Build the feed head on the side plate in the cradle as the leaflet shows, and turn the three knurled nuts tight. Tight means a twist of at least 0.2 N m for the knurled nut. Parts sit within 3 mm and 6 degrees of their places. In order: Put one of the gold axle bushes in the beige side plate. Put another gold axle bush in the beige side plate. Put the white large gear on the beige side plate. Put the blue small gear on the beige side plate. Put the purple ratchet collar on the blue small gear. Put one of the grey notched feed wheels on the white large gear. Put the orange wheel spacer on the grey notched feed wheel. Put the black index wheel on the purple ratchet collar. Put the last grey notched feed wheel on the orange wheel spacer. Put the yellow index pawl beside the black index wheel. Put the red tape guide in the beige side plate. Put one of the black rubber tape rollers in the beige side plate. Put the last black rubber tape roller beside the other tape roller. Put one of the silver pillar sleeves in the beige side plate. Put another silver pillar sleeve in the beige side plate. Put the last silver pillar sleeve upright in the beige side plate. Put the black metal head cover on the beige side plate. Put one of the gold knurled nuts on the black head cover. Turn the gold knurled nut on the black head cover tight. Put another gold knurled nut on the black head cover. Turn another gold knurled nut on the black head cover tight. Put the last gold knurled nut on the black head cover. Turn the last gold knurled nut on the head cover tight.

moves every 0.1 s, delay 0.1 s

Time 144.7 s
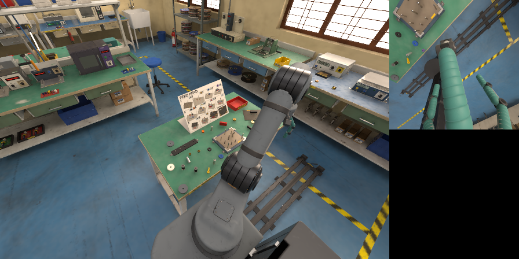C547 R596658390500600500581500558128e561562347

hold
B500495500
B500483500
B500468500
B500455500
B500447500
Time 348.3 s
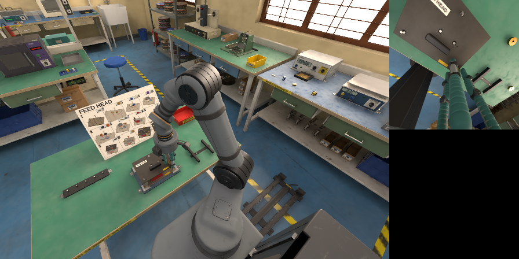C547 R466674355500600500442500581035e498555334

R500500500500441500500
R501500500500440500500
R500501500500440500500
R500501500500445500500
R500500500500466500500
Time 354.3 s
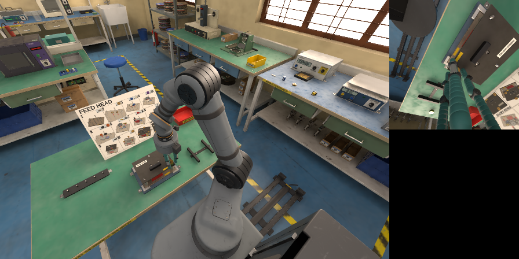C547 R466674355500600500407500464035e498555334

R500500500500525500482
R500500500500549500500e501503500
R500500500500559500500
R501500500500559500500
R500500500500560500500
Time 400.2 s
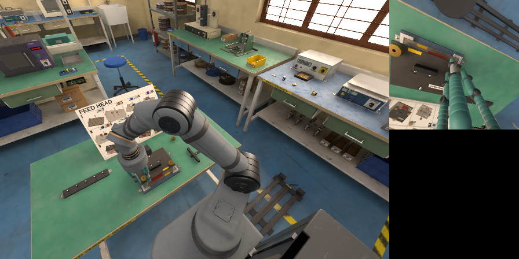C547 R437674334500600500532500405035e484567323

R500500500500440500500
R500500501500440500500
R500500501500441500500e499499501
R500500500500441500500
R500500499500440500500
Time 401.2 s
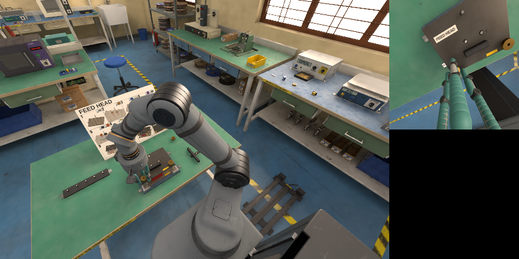C547 R437674334500600500555500583035e482563324

R500500500500440500500e500500500
R500500500500441500500
R500500500500441500500
R499500500500441500500
R500500500500441500500
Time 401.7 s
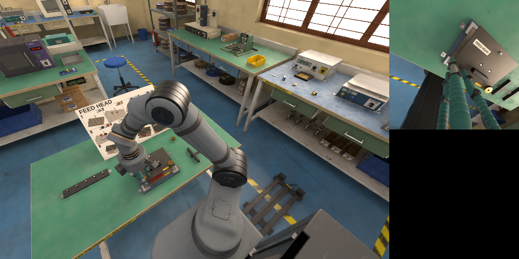C547 R437674334499600500449500586035e481562325

R501500500500440500500
R500500500501441500500
R499500500501440500500
R500500500500441500500e499502499
R501500500500440500500
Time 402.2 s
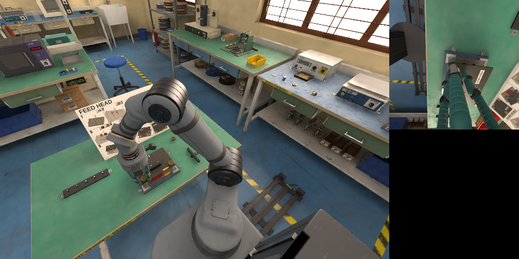C547 R437674334500600500400500492035e480560325

R501500500500445500500
R499500500500465500500
hold
R500500500501498500500
hold
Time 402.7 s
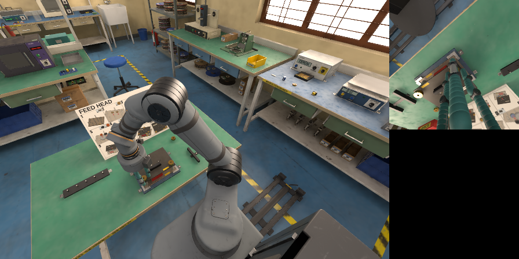C547 R437674334500600499425500434035e479560325

hold
R500500500500525500482
R501500500500550500500
R501500500500560500500
R500500501500560500500
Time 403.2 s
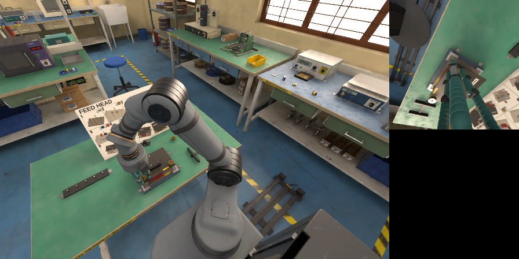C547 R437674334500600500403500475027e479560325

R500500501499560500500
R500500500499560500500e503504500
R500500500500559500500
R500500500500560500500
R500500500500560500490
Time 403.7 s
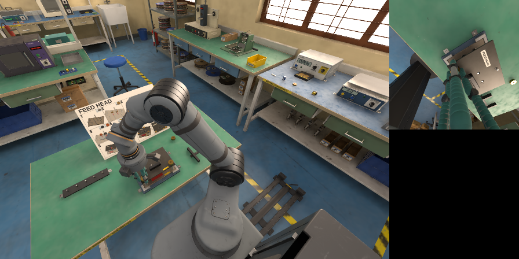C547 R437674334500600500435500576025e480560325

R500500500500559500500
R500500500500559500500e505504498
R500500500500560500500
R500500500500559500500
R500500500500560500500
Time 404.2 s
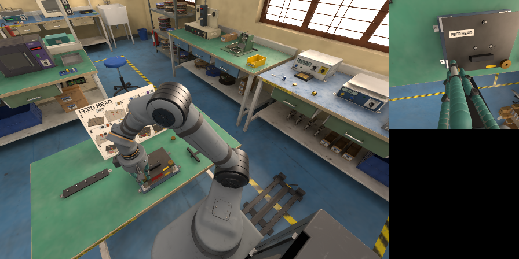C547 R437674334500600500540500592025e481562325

R500500500500559500500
R500500500500559500500
R500500500500560500500
R500500500500560500500e503506498
R500500500500560500500
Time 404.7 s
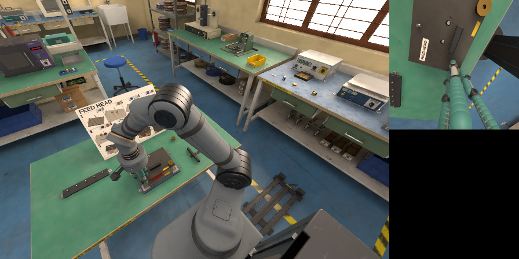C547 R437674334500600500599500516025e482563324

R500500500500560500500
R500500500500559500500
R500500500500557500500
R500500500500500500500
hold
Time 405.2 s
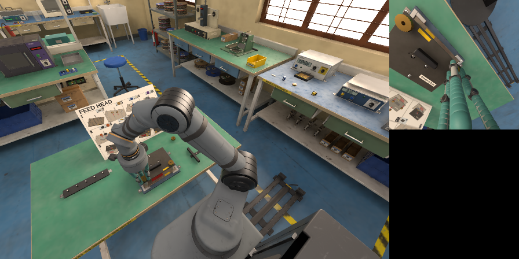C547 R437674334500600500559500419025e484566323

hold
hold
hold
R500500500500499500515
R500500500500499500513
hold
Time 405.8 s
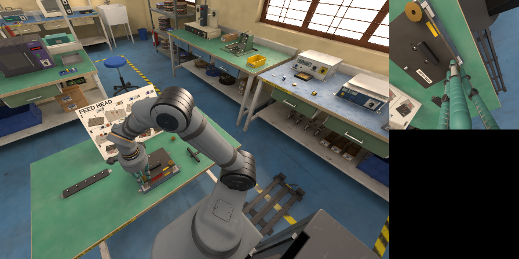C547 R437674334500600500574500433027e483565323

hold
hold
R500495501
R501486503500499500500
R505481515500489500500
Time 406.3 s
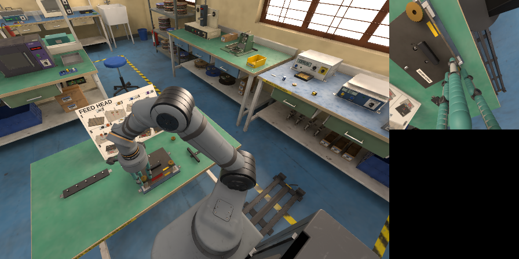C547 R437674334500600500575500434038e484565323

R511483530500476500504
R514490542500466500500
R515497549500462500500
R516502550500461499500
R517504550500461499500
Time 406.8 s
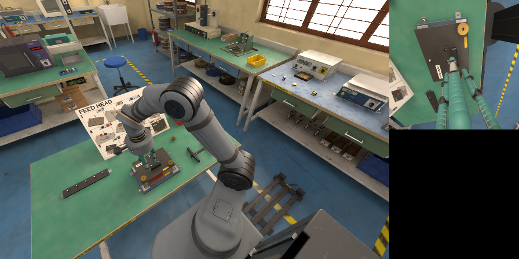C547 R443667351499600500596501473042e489561331

R516504550501461500500
R517505551501460500500e506511525
R517505550501461500500e505513526
R517505551501460500500e504512527
R516506550501461500500e503513527
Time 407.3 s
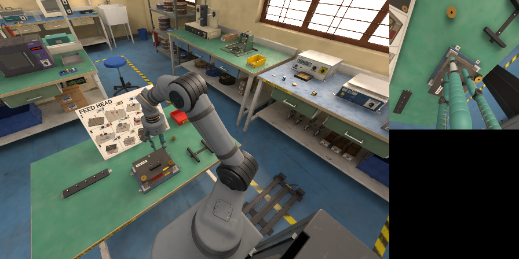C547 R452669378500600499589500545042e491567346

R516507550501461500505e503516528
R517508548501462500500
R516509546501463500500
R512512536501472500500
R506514522501484500497
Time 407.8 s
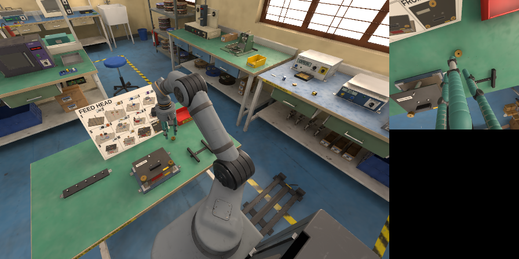C547 R461673404500600499538501593047e492575361

R502510510501493500500
R501504503
hold
hold
hold
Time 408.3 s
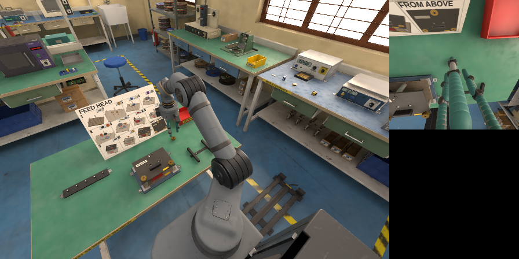C547 R463677411500600500523500597044e492579366

hold
R499508497
R499517495
R499524496
R499527499
